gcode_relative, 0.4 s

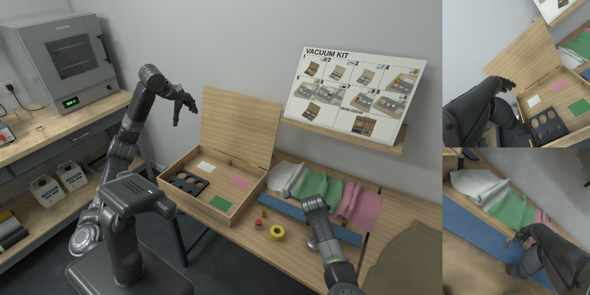R 668 -264 50, 2 0 -100, 100 0 2, 50, tips 15 12 124, 23 78 125, 6 77 125, -10 43 56, -22 42 51. L 563 268 421, 0 0 -100, -100 0 0, 96, tips 15 12 123, 21 -106 124, 4 -106 125, -13 -107 122, -28 -104 102. Base. Camera -26 -366 903, 63 49 -60, 58 -81 -6

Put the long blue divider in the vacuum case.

T1 G91 G1 X-1.4 Y-0.5 Z28.3 A0.2 B-0.3 C0.0 S35.1
T2 G91 G1 X4.9 Y-13.5 Z-10.8 A-0.1 B2.2 C-0.5 S83.3
T2 M100 (thumb) 0.0 -11.3 1.1
T2 M100 (index) 0.0 11.3 1.1
T2 M100 (middle) 0.0 12.4 0.0
T2 M100 (ring) 0.0 12.6 0.0
T2 M100 (little) 0.1 8.4 4.2
